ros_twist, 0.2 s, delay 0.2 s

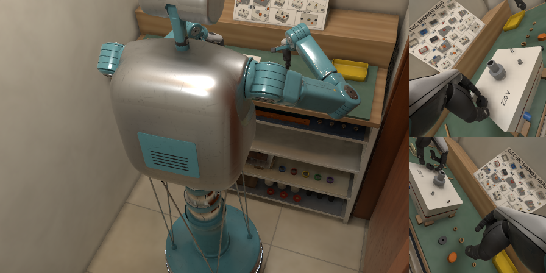R 499 -216 978, 0 0 -100, 94 34 0, 25, tips 15 19 124, 16 75 126, 6 44 74. L 537 94 935, -2 -1 -100, -90 44 1, 20, tips 15 -22 124, 15 -71 126, 6 -43 74. Base. Camera -765 -413 1984, 60 29 -74, 32 -94 -10

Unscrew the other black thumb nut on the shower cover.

right_twist: {linear: {x: 0.000, y: 0.000, z: 0.000}, angular: {x: 0.00, y: 0.00, z: 0.00}}
right_gripper: {position: 0.025}
right_thumb: {thumb_x: 0.000, thumb_y: 0.000, thumb_z: 0.000}
right_index: {index_x: 0.000, index_y: 0.000, index_z: 0.000}
right_middle: {middle_x: 0.000, middle_y: 0.000, middle_z: 0.000}
left_twist: {linear: {x: 0.000, y: -0.003, z: 0.001}, angular: {x: 0.00, y: -0.01, z: -1.11}}
left_gripper: {position: 0.020}
left_thumb: {thumb_x: 0.000, thumb_y: 0.000, thumb_z: 0.000}
left_index: {index_x: 0.000, index_y: 0.000, index_z: 0.000}
left_middle: {middle_x: 0.000, middle_y: 0.000, middle_z: 0.000}
cmd_vel: {linear: {x: 0.000, y: 0.000}, angular: {z: 0.00}}
